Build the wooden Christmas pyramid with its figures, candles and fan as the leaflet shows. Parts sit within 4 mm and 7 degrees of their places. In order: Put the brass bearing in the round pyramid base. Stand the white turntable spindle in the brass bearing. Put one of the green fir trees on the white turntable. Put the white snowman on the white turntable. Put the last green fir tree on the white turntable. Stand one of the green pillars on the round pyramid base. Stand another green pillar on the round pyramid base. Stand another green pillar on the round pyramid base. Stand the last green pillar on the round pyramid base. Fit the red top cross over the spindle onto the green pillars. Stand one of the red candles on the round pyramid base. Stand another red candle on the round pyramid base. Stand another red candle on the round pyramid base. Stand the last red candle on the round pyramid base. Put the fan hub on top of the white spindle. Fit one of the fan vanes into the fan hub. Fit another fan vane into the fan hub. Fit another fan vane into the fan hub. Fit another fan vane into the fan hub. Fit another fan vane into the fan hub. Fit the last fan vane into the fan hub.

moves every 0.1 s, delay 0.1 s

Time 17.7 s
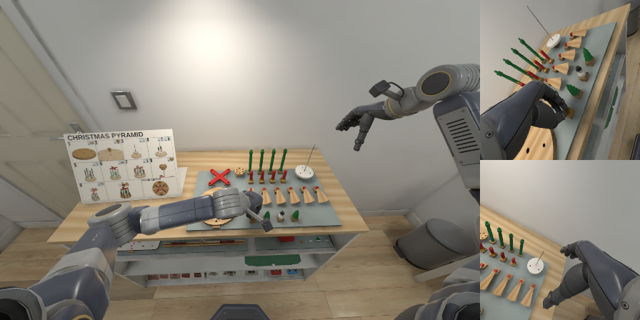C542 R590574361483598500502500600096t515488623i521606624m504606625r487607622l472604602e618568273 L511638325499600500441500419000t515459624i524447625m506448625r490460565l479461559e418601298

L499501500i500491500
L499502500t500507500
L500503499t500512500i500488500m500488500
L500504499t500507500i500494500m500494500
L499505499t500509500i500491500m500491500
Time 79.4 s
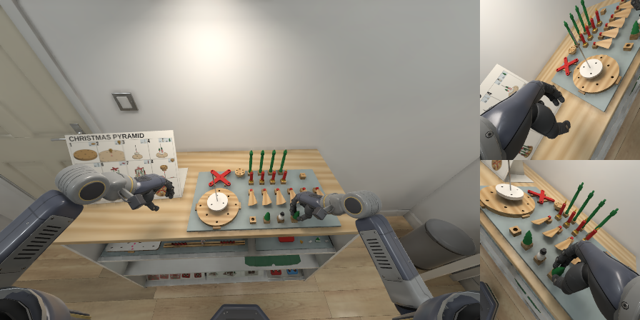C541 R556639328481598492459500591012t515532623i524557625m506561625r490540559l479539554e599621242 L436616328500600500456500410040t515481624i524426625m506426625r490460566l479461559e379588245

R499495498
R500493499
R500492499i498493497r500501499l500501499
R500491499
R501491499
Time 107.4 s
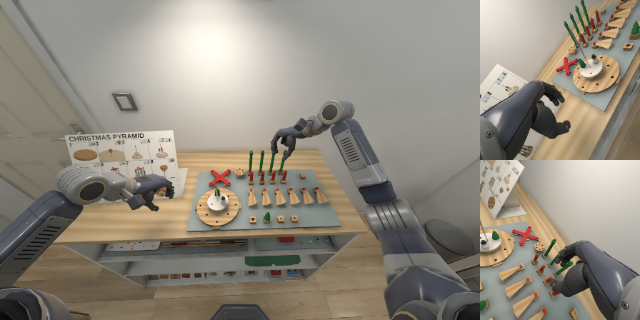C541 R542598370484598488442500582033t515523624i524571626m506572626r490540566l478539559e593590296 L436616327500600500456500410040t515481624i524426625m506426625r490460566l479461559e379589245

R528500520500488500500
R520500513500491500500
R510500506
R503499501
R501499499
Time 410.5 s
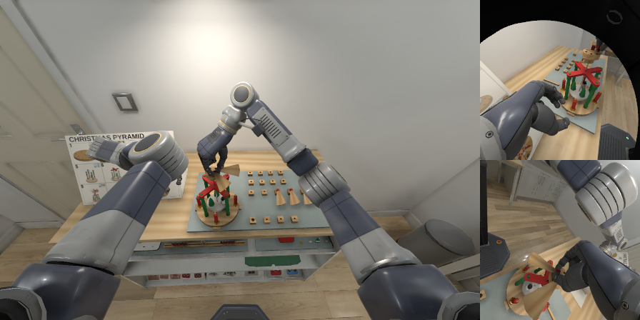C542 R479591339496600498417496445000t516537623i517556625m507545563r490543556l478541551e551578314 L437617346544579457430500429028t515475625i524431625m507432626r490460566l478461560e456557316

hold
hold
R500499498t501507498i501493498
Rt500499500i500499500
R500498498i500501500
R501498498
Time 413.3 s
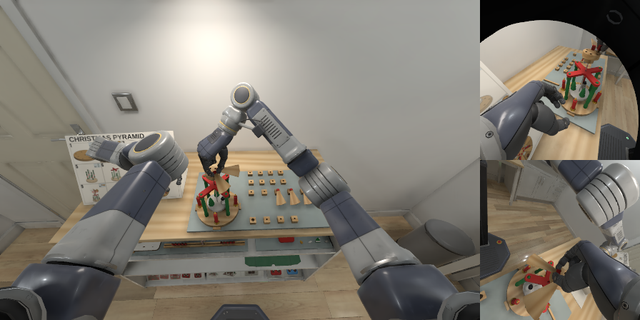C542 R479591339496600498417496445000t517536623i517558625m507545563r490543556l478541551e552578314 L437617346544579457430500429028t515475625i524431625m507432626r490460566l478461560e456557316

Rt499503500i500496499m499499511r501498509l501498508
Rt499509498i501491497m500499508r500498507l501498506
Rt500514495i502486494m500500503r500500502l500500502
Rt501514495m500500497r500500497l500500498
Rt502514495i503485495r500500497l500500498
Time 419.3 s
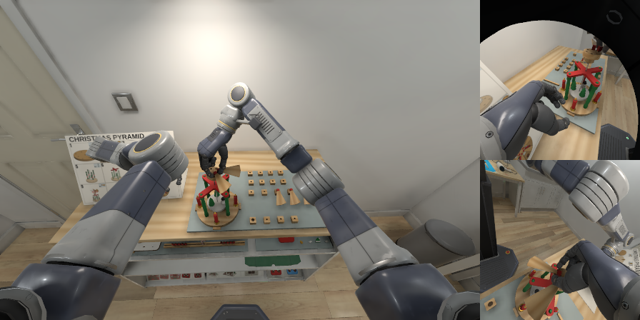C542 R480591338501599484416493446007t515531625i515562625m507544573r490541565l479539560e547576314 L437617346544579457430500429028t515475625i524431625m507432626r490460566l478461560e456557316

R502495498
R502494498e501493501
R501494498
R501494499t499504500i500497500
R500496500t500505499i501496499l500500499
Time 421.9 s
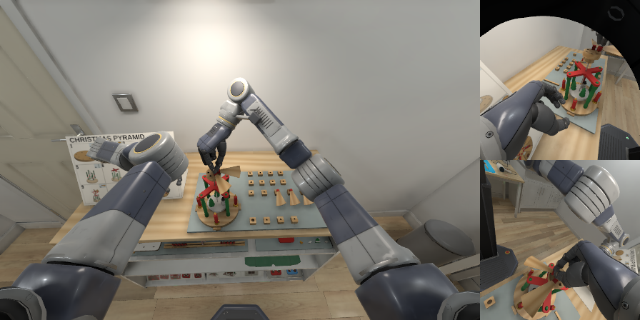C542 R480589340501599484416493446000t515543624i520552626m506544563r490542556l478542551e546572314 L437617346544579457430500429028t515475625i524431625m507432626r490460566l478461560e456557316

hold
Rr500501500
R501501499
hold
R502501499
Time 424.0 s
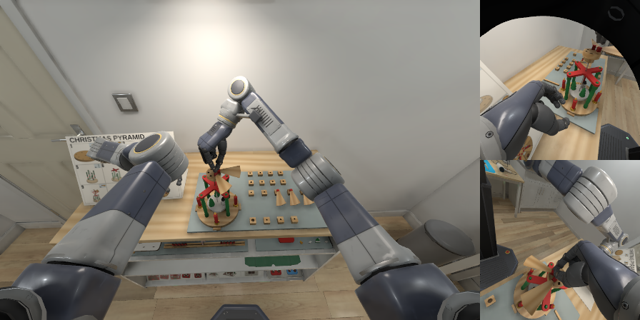C542 R480588341502599484416493446000t515543623i520552626m506545562r490543556l478542551e546572314 L437617346544579457430500429028t515475625i524431625m507432626r490460566l478461560e456557316

R511487502501504500500t501510496i499487494m500499503r500499502l500499501
R521492505503509500500t500500499i498496498m500498507r500499503l501497503
R531497510504513500500t500492501i498506500m500500508r500498508l501498507
R536501513504515499500t500495500i499506500m500501507r500499505
R539502513504515499500t500492501i498509501m500500506l500500504
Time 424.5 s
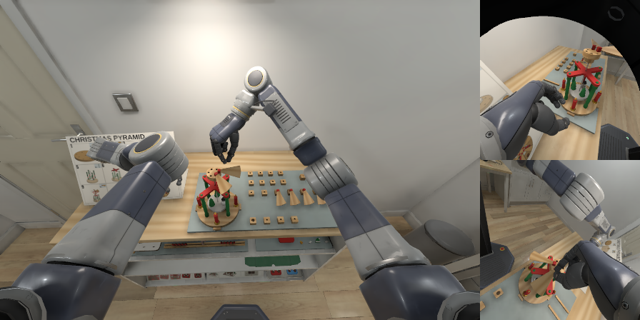C542 R491583345500599489409495459000t515539624i517554625m506544570r490541562l479539556e554572315 L437617346544579457430500429028t515475625i524431625m507432626r490460566l478461560e456557316

R539503513505515499500t500496500i499505500r500500502l500500502
R538505513505516499500t500494500i499506500m500500501e534510493
R537507512504515499500t500497500i499503500m499500500r500500502l500500501
R536510511504514499500t500495500i499505500m499500500
R534514509504512499500m500499500r500499501
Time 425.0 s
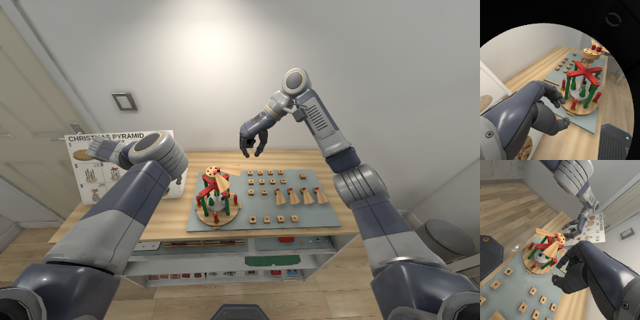C542 R511585354500600497401499487007t515531624i515562625m506544574r490541565l479539559e572577311 L437616346544579457430500429028t515475625i524431625m507432626r490460566l478461560e456557316

R531522507502507500500r500499501
R528530507
R525536506e513517488
R524538505
R523539504
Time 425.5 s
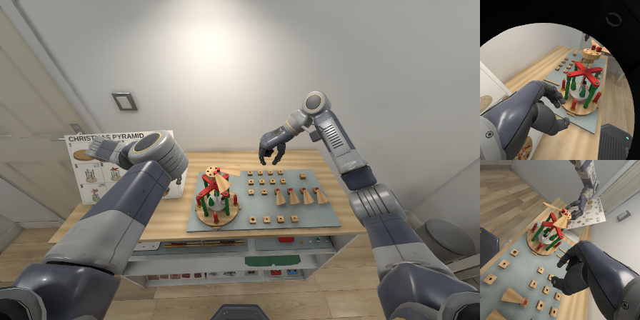C542 R528601358500600500400500496011t515528624i515565625m506543574r490540566l479539559e582587304 L436616346544579457430500429028t515475625i524431625m507432626r490460566l478461560e456557316

R523540503
R523540503
R521539503
R515534503
R509528501e502507495
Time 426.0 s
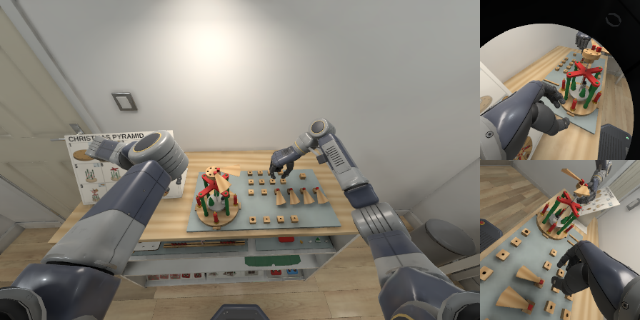C542 R540623361500600500400500496011t515528624i515565625m506543574r490540566l479539559e586597297 L436616346544579457430500429028t515475625i524431625m507432626r490460566l478461560e456557316

R505523500
R502521499
R500520498
R500519498
R501516499
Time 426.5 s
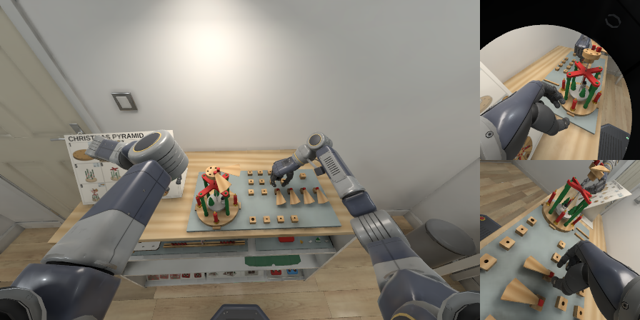C542 R542636361500600500400500496011t515528624i515565625m506543574r490540566l479539559e586601294 L436616346544579457430500429028t515475625i524431625m507432626r490460566l478461560e456556316

R500511499
R500506499
hold
hold
hold
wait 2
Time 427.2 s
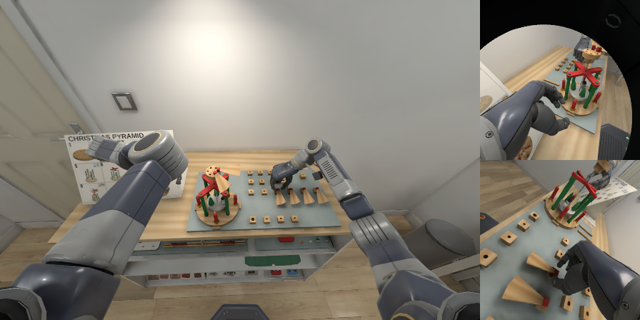C542 R542641361500600500400500496011t515528624i515565625m506543574r490540566l479539559e585603293 L436616346544579457430500429028t515475625i524431625m507432626r490460566l478461560e456556316

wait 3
R499498499
hold
R499499499
hold
hold
Rt500502500i500499500
Rt500501500i500500501
R501500498i500501500
R501501497t501505499i501495499m500500499
R501502497501501500500t501500500i500498499m500501500
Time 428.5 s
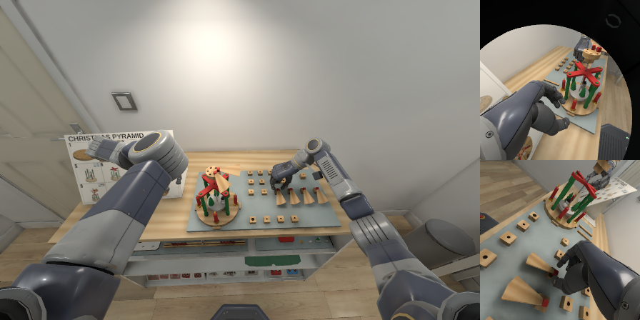C542 R542641361500600500400500496010t515529624i515565626m506543574r490540566l479539559e585603293 L436616346544579457430500429028t515475625i524431625m507432626r490460566l478461560e456556316

R501502498t501504499i501494499
R501502498500500500500t500498500i500502500m500500501
Rt500504499i500497499m500500499r500500499
Rt501508498i501493498m500500497r500500497l500500497
R499499499t499500501i499501501m500500501r500500501l501500500
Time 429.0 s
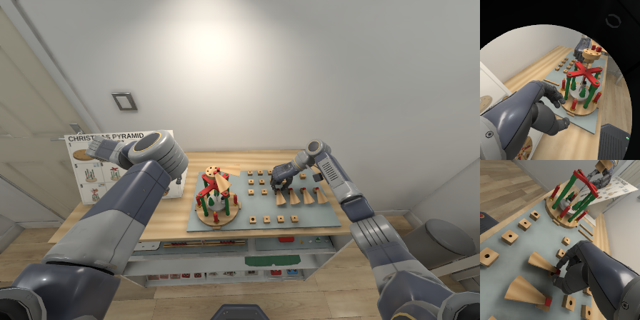C542 R542642361500600500400500497004t515533623i516560624m506544574r490540565l479539559e586604292 L436616346544579457430500429028t515475625i524431625m507432626r490460566l478461560e456556316

Rt500500501i500500501m500500501r500500501
Rt500503499i500496499m500500498r500501498l500500499
Rt500498500i500502500m500500501r500500501l500500501
Rm500500501r500500501
Rt499495501i499504501
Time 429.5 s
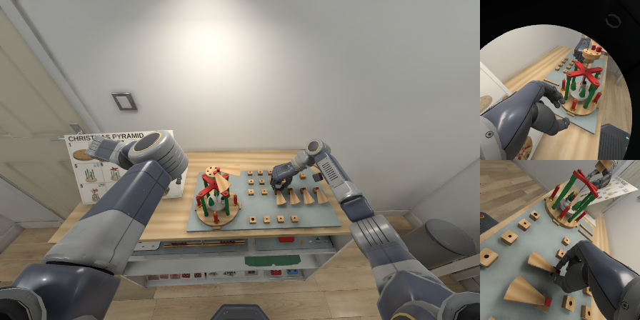C542 R542642361500600500400500497004t515533623i516561625m506544574r490540566l479539559e585604292 L436616346544579457430500429028t515475625i524431625m507432626r490460566l478461560e456556316

hold
Rt500501501i500499501
R500500499t501505499i501495499l500500499
Rt500503500i500496500l500499500
Rt500503499i500495499l500500499
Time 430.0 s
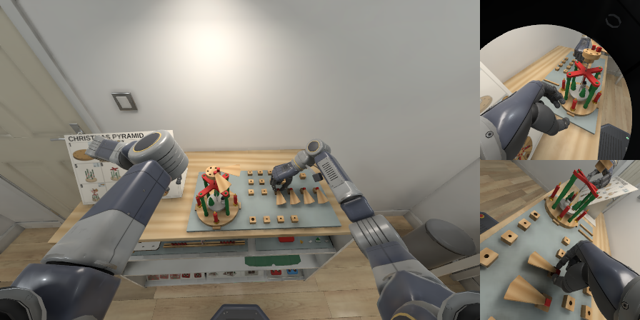C542 R542642361500600500400500497003t515534624i516560625m506544574r490540566l479539559e585604292 L436616346544579457430500429028t515475625i524431625m507432626r490460566l478461560e456556316

Rt501509497i502489496m500500498r500500498l500500499
Rt501517494i503482493m500500497r500500497l501500497
Rt501517494i503482493m500500497l501500497
Rt502518493i504482492m500500497r500500497
Ri503481492m500500497r500500497l500500497
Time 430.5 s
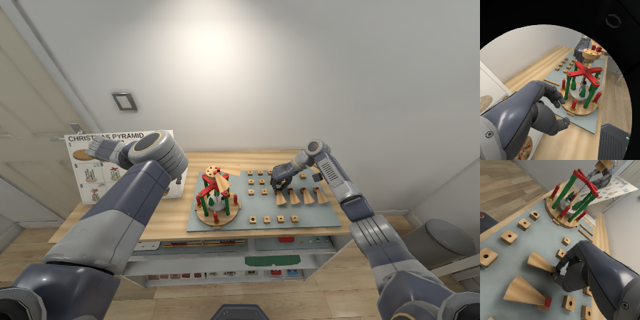C542 R542642361500600500400500497000t515537623i516557625m507544571r490540563l479539556e585604292 L436616346544579457430500429028t515475625i524431625m507432626r490460566l478461560e456556316

Rt502516494i502483492m500500497
Rt502515495i501484493m500500497r500500497l500500498
Rt503514495i503485494m500500497l500501498
Rt503513496i503486495m500500497r500501497
Rt502512496i501487495m500500497l500501498
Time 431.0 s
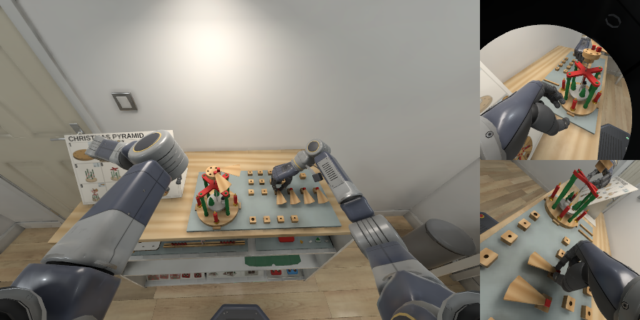C542 R542642361500600500400500497000t515537623i517557625m507544566r490540559l479540553e585604292 L436616346544579457430500429028t515475625i524431625m507432626r490460566l478461560e456556316

Rt502511496i501487495m500500497l500501499
Rt502510497i501488496m500501498r499501499l500501499
Rt502509497i502489496l500501499
Ri502490496m500501499r500501499l500501499
R500499499t502508497r500501499
R500497499i501491497
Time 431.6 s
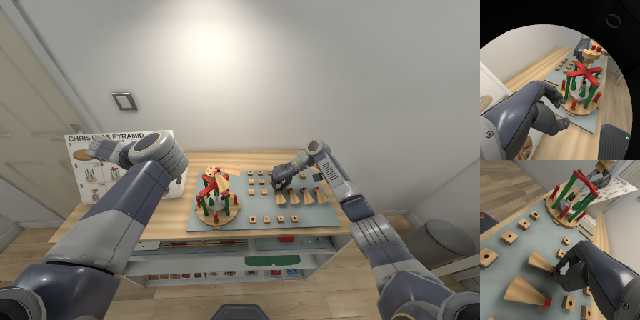C542 R542642361500600500400500497000t515537623i516557625m507545563r490542557l478541551e585604292 L436616346544579457430500429028t515475625i524431625m507432626r490460566l478461560e456556316

R500494499t502510497i501489496r500501499
R500491499t503512496i502487495
R501490498t500507498i501491497
R500488499t500507498i501491497
R500500499t499493502i499506502m499498512r500497510l501497509
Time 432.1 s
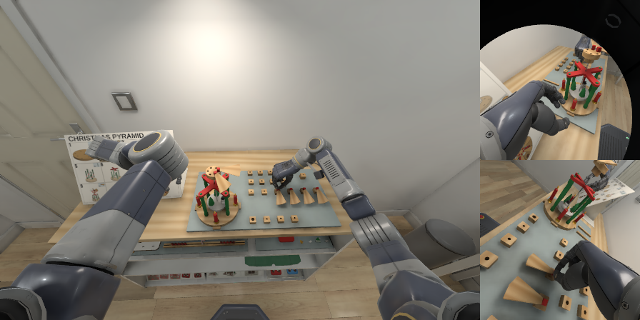C542 R542638361500600501400500497000t516542622i517552624m507545563r490543556l478542551e586603293 L436616346544579457430500429028t515475625i524431625m507432626r490460566l478461560e456556316

Rt500500501i500499500m499498511l501497508
Rt500506498i501494498m500499506r500499505l500499504
Rt501512496i502488496m500500497r500500497l500501498
Rt501511496i502490496m500500497r500500497l501501497
Rt499494502i499507502m500500503r500500502l500500502
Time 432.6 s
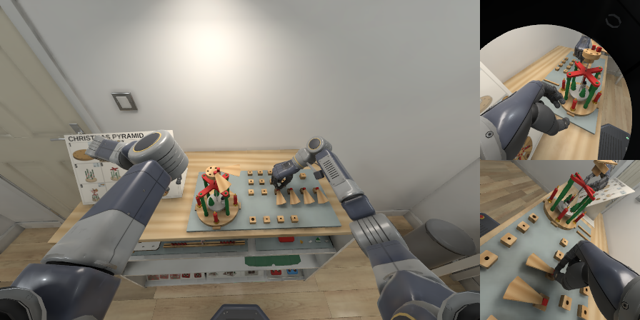C542 R542639361500600500400500497000t516541623i517551624m506543569r490540561l479540555e586603292 L436616346544579457430500429028t515475625i524431625m507432626r490460566l478461560e456556316

Rt499488502i498513502m500499504r500501504l500499504
Ri498512501m500500502
Rm500501501r500500502l500500502
Rm500501501
hold
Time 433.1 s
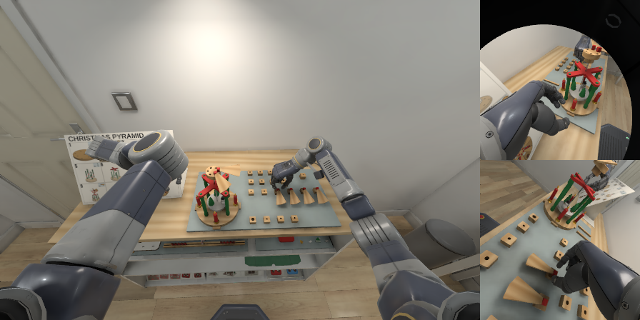C542 R542639361500600500400500497009t515530625i515564625m506544574r490540566l479539560e586603293 L436616346544579457430500429028t515475625i524431625m507432626r490460566l478461560e456556316

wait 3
R500500499
R500502499
R499503499
R499503499
R500503500
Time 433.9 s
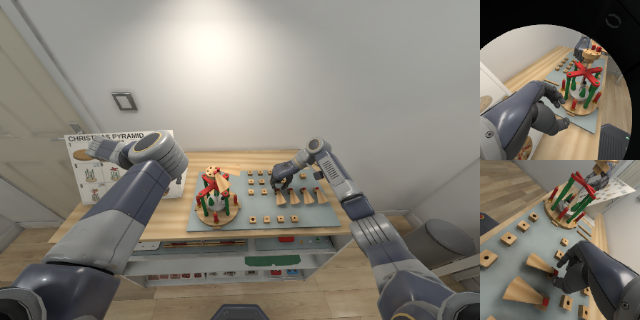C542 R542640361500600500400500497009t515529625i515564625m506544574r490540566l479539560e585603292 L436616346544579457430500429028t515475625i524431625m507432626r490460566l478461560e456556316

R500504500t500501499i500499500
R500504499
R500503499t500501500
R500502499
hold
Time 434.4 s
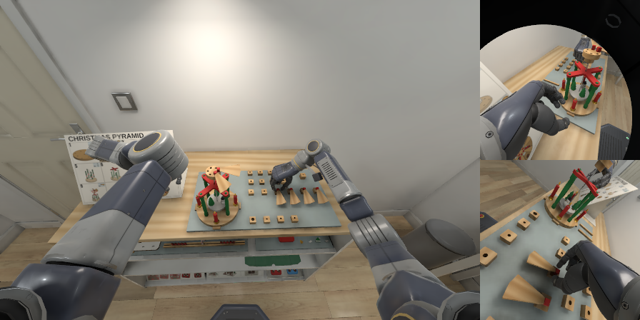C542 R542642361500600500400500497008t515530624i515563625m506544574r490540566l479539560e585604292 L436616346544579457430500429028t515475625i524431625m507432626r490460566l478461560e456556316

hold
R500500499
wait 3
R500499497t500501500
R499499496t501506499i501495499m500500499r500500499l500500499
Rt500502500i500498500m500499500r499500500l501500500
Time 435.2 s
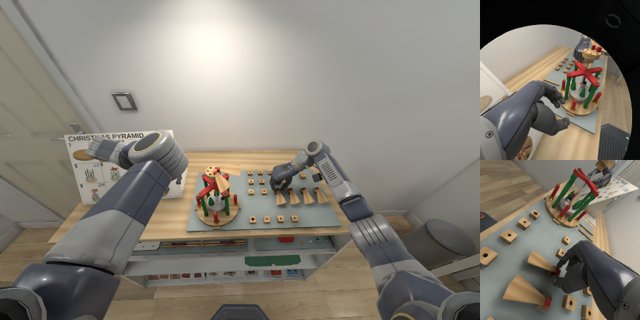C542 R542642361500600500400500497007t515531625i515563625m506544574r490540566l479539560e585604292 L436616346544579457430500429028t515475625i524431625m507432626r490460566l478461560e456556316

Rt500505499i500496499l500500499
Rt500502500i500499500m500500501r500500501l500500501
Rl500500501
R500499499t501507498i501494498m500501498r500500498l500500499
Rt501513496i502488496m500500497r500500497l501500497
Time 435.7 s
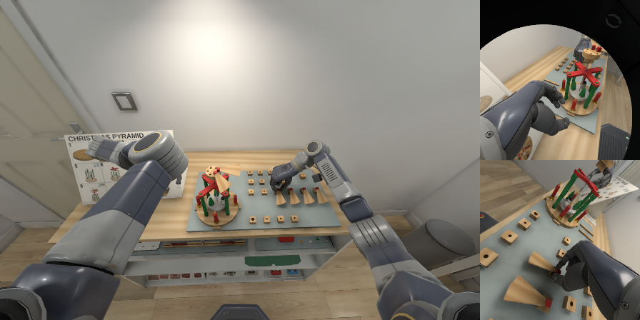C542 R542642361500600500400500497001t515536624i516560625m506543574r490540566l479539560e585605292 L436616346544579457430500429028t515475625i524431625m507432626r490460566l478461560e456556316

Rt501514495i502486495m500500497
Rt501514495m500500497r500500497l501501497
Ri502487495m500500497r500500497
Rm500500497l500500498
Rm500500497r500500497l500500498
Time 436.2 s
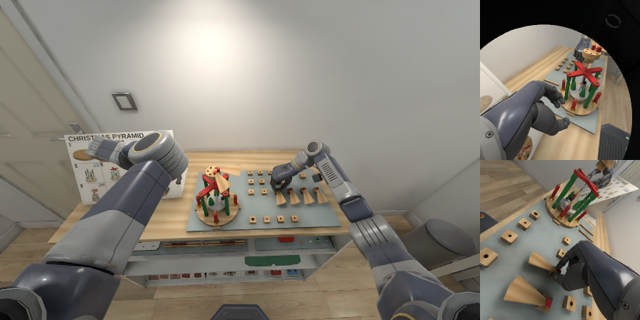C542 R542642361500600500400500497000t515538624i516558624m506544569r490540561l479540555e585605292 L436616346544579457430500429028t515475625i524431625m507432626r490460566l478461560e456556316

hold
Rm500500497r500501497l500501498
hold
Rm500500497r500501498l500501498
hold
R500498499
R500497499m500501498r500501499l500501499
R500495498
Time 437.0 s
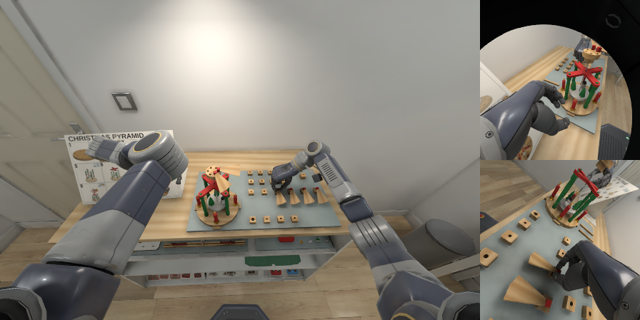C542 R542642361500600500400500497000t515538624i516558624m507544564r490541557l478541552e585604292 L436616346544579457430500429028t515475625i524431625m507432626r490460566l478461560e456556316

R500494498
R500494499r499501499
R500493499
R500491499
R500488499
